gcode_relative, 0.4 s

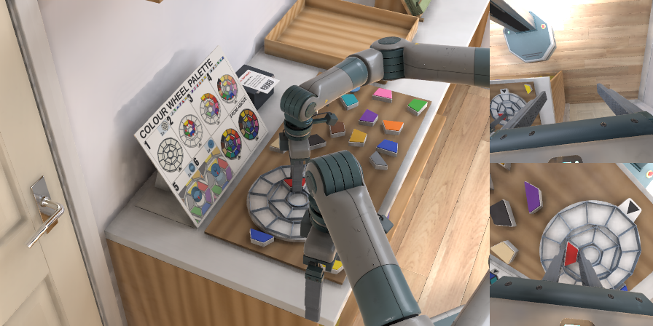R 623 -53 48, 0 0 -100, -43 90 0, 35. L 404 447 334, 0 0 -100, 0 100 0, 128. Base. Camera 236 1160 1302, 29 -67 -68, -93 -38 -3

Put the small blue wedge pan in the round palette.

T1 G91 G1 X5.7 Y35.1 Z19.0 A-0.1 B0.1 C-4.7 S35.4
